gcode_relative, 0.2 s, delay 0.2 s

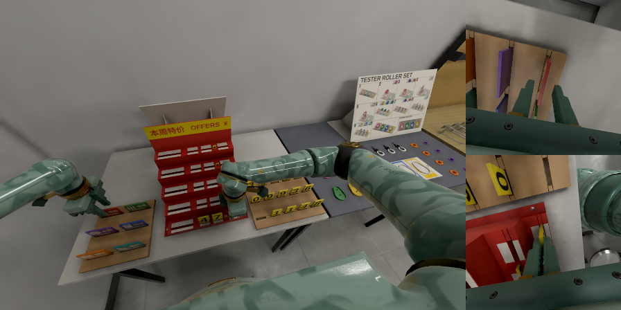R 338 -70 58, 1 0 -100, -100 0 -1, 4. L 443 378 58, 0 0 -100, 100 0 0, 30. Base. Camera 119 -17 590, 66 -15 -74, -22 -98 0

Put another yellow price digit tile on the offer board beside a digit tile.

T1 G91 G1 X0.0 Y0.0 Z0.0 A0.0 B0.0 C0.0 S0.0
T2 G91 G1 X0.4 Y0.6 Z-3.4
